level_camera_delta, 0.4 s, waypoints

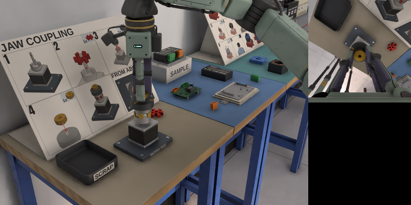R -33 317 700, 0 100 0, 8 0 100, 28. Camera 1322, 0 45 89, 100 1 0

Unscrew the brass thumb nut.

R501499501500400500490
